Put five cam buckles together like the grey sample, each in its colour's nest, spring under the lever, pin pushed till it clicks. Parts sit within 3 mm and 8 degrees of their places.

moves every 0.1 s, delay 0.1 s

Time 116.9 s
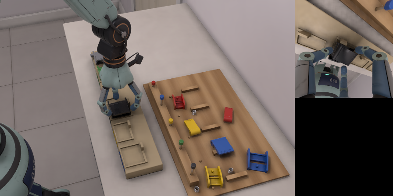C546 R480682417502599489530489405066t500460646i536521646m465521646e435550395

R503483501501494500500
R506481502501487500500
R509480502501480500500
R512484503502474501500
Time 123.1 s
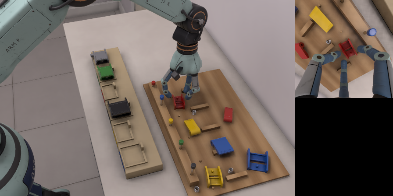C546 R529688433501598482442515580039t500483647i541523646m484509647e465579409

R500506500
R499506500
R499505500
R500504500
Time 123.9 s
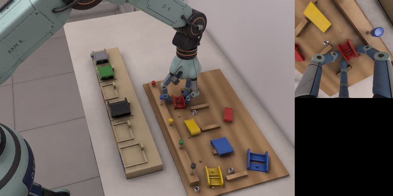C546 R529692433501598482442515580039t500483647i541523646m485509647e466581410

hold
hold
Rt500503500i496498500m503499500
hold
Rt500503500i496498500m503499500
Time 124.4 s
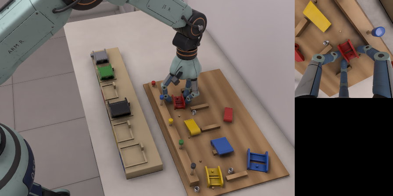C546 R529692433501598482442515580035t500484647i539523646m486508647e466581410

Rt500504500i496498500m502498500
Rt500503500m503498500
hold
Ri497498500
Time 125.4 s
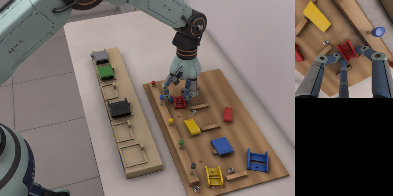C546 R529692433501598482442515580026t500489646i535520647m490505647e466581410

R500498500i495498499m503500499
R500495500
R499490500
R498485500500501500500
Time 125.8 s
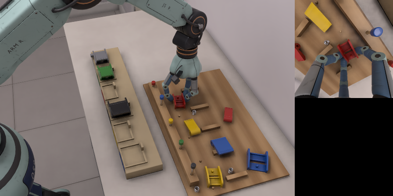C546 R529689433501598482442515580026t500489646i535520647m490505647e465579409

R497479500500504500500
R495474500500507500500
R492471500500511500500
R489471500500514500500
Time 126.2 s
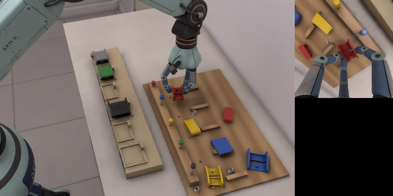C546 R527679433500598482450515585026t500489646i535520647m490505647e461574408

R487478500500518500500
R486486500500521501500
R485493500500523501500
R483497500500525501500
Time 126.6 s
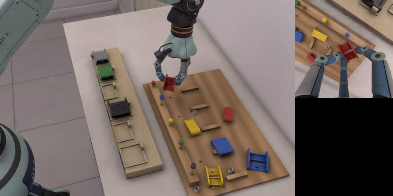C546 R520672433495598483478515596025t500489646i535520647m491505646e457569406

R482500499500526501500
R481500499500526500500
R481501499500525500500
R481500500500526501500
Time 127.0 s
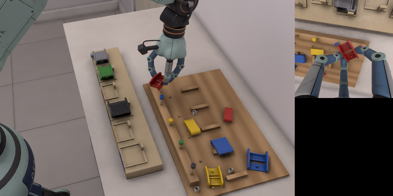C546 R512672433489598487517515597025t500489646i535520647m491505646e454565404

R482500500500526501500
R482500500500526500500
R482500500500525500500
R481499500501526501500
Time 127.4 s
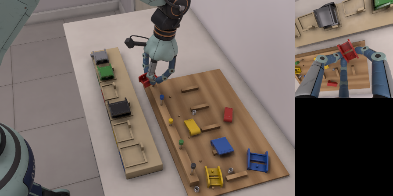C546 R504672433484598492552515584025t500489646i535520647m491505646e451562402

R481499500501526501500
R481500500500525500500
R481500500500526500500
R481500500500526501500
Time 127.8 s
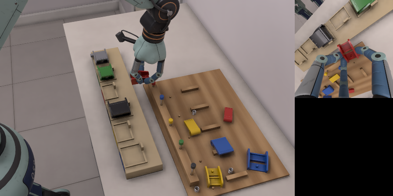C546 R495672434483598499581515557025t500489646i535520647m491505646e446557399

R481500500500525501500
R481500501500525500500
R481500501500525500500
R481500500500525500500
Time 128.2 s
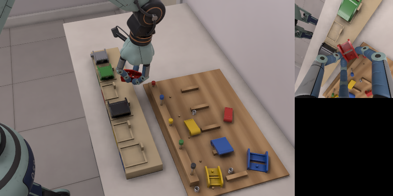C546 R487672434483598506596515523025t500489646i535520647m491505646e441553397

R480499499501526500500
R480499499501526501500
R481499499500525501500
R482499499500526500500
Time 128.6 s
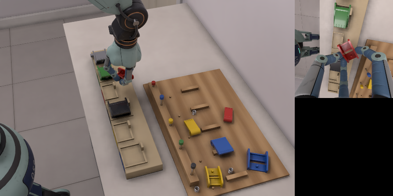C546 R479672434487598512598515484025t500489646i535520647m491505646e435549394

R481500500500526500500
R480502500500525501500
R482507501500524501500
R484511501500522500500
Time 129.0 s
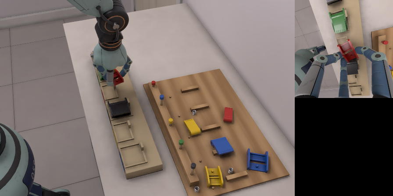C546 R471673434492598516584515449025t500489646i535520647m491505646e429546391

R488513501500517500500
R491513500500512500500
R496510499500506500500
R498506500
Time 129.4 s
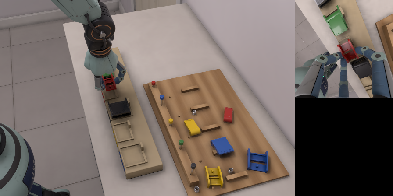C546 R467679434495598517573515434025t500489646i535520647m491505646e429546392

R500503500
R500501500
hold
hold
R500500500502500500500
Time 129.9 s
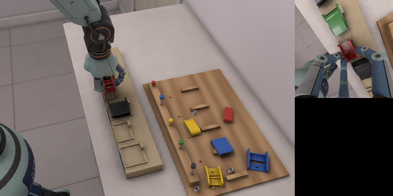C546 R467679434495598517573515434025t500489646i535520647m491505646e430547393

R500501499503500501500
R499502499505500501500
R499502499506500501500
R500504499506500501500
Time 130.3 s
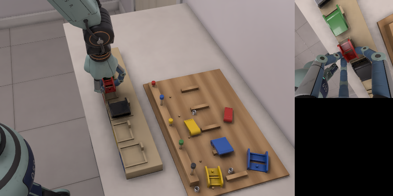C546 R466680434494597523573520435025t500489646i535520647m491505646e430547392

R500506499505500502500
R500508500
R500509500501500500500
R500507501
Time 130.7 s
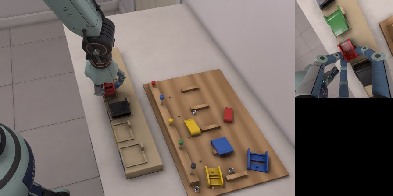C546 R466683434492596528573525436025t500489646i535520647m491505646e434548392

R500504501
R500502501
hold
hold
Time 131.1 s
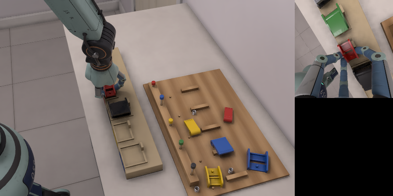C546 R466684434492596529573525436025t500489646i535520647m491505646e435549393

hold
R500500499499500500500
R500501499498500500500
hold
R500502500
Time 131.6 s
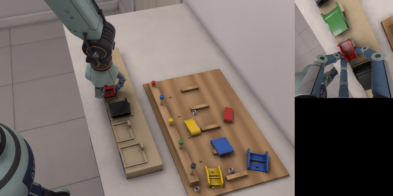C546 R466685434493596527573524435025t500489646i535520647m491505646e435549393

R500502500
R500502500
R500502500
R500502500
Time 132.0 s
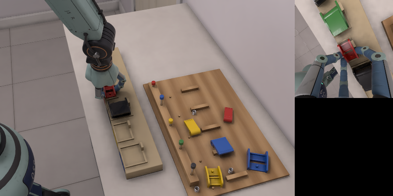C546 R466686434493596527572524435025t500489646i535520647m491505646e436549394

hold
hold
Rt500497499i504502500m497502500
Ri505503500
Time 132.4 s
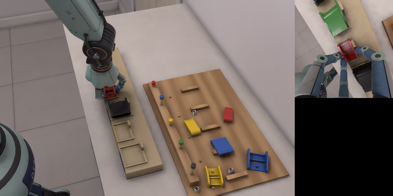C546 R466686434493596527573524435026t500488646i536521647m491505646e436550394

Rt500497499i505503500
Rt500496501i503501500m497502500
Ri499500500
Rt500498501m497502500
Rm496502501
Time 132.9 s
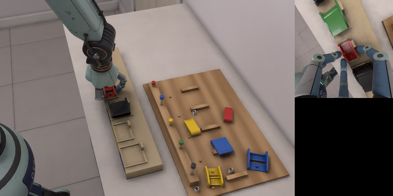C546 R466686434493596527573524435035t500483646i539523647m487507646e436550394

hold
Rm499501501
Ri500500499
Ri501500500
Ri501500500
hold
R500498500
R500496500
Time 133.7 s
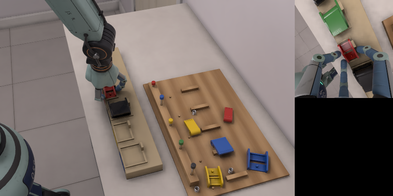C546 R466686434493596527573524435037t500483646i539523647m485509647e436549394

R500492500
R501488499
R504485498
R508483495499501500500
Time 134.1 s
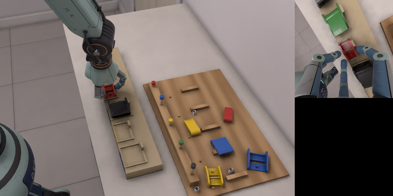C546 R467682434493596527573524435037t500483646i539523647m485509647e432547392

R517482491499502500500
R525482487499504500500
R532485483499505500500
R536488479498505500500
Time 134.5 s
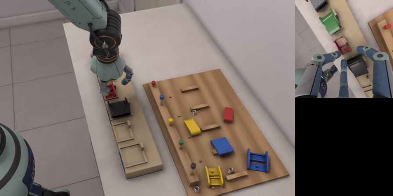C546 R475674429494596526570523432037t500483646i539523647m485509647e431546388

R539494477497505499500
R540498477498505499500
R541499476498506499500
R541499475498506499500
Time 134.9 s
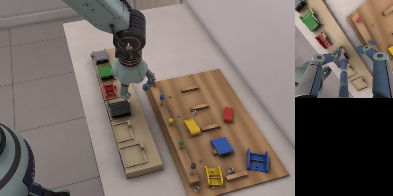C546 R492671419496597524564521426037t500483646i539523647m485509647e438549386

R540499476498506500500
R539500476497506500500
R539500477497506499500
R540500478498505499500
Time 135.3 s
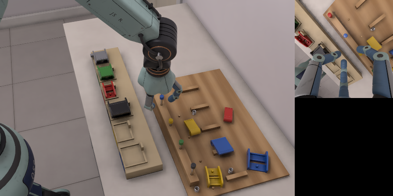C546 R510671408498598521557519420037t500483646i539523647m485509647e447554384

R540501478498505499500
R541502478498506499500
R541501478498506499500
R541500478498506500500
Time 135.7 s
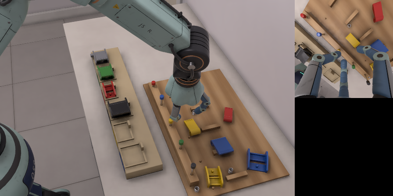C546 R528671399500598519551516415037t500483646i539523647m485509647e458562381

R540500477498506500500
R540501477498505499500
R541502477498505499500
R540504477498506500500
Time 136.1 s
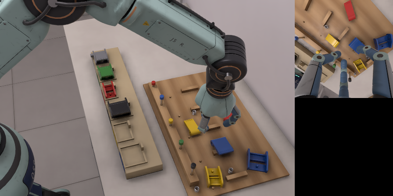C546 R546671389501599516544514411037t500483646i539523647m485509647e468573378

R538509478498506500500
R536514479498505499500
R530517482498504499500
R523518486498503499500
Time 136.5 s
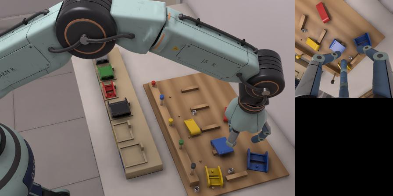C546 R562676379501599513536512407037t500483646i539523647m485509647e479589374

R514517492499502499500
R508515496
R503510498
R501507499
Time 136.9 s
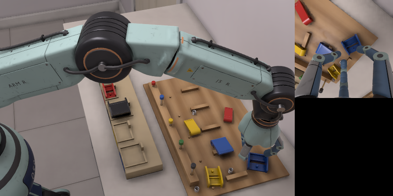C546 R567683376502599512534511407037t500483646i539523647m485509647e482597373

hold
hold
hold
Ri506503500
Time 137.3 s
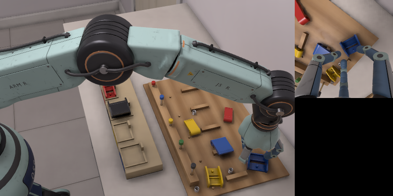C546 R567684376502599512534510407037t500483646i539523647m485509647e483597373

hold
Ri506503500
Ri506504500
Ri506504500
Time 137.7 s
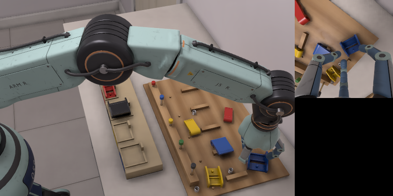C546 R567684376502599512534510407042t500483646i546526647m485509647e483597373

Ri506504500
Ri506503499
Ri505503499
Ri504502500
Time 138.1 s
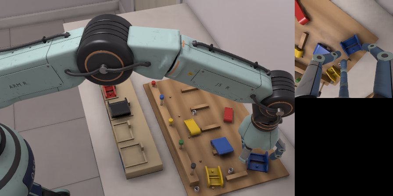C546 R567684376502599512534510407048t500483646i553531646m485509647e483597373

hold
Ri502501500
Ri502501500
hold
R500502500500501501500
R501505499
R502508499
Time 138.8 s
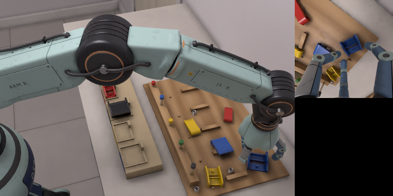C546 R567685376502599512533511406051t500483646i557533647m485509647e483599373

R501510500
R500511500
R500510500
R500508500
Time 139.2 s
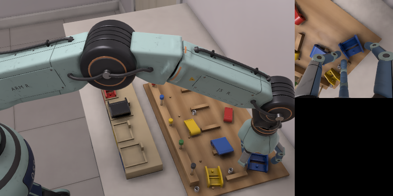C546 R568689376502599512533511406051t500483646i557533647m485509647e484601372

R500506500
R500504500
hold
R500501500
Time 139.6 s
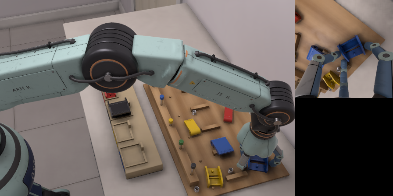C546 R568691376502599512533511406051t500483646i557533647m485509647e484602372

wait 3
Rt500503500i495497500m503499500
hold
Rt500503500m503498500
Rt500503500i497498500m503498500
